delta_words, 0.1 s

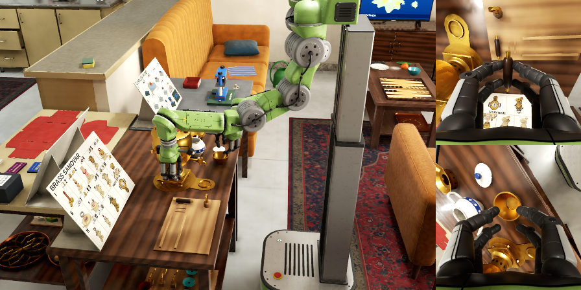R 13 1011 1788, -28 91 30, 62 41 -67, 27, tips 18 -22 147, 18 21 146, -18 22 147, -18 -22 147. L -190 935 1436, 2 99 11, -20 11 -97, 13, tips 18 14 146, 18 -16 147, -18 -16 146, -18 14 146. Base. Camera 1111, -1 49 87, 100 2 0

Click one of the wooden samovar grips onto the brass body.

R right 0t500500501i500500500m500501500r500500500 L left 16 up 51 away 19 tipaway 4 cw 2 tipright 2 close 13t500495498i500508498m500507498r500493497 B500500500
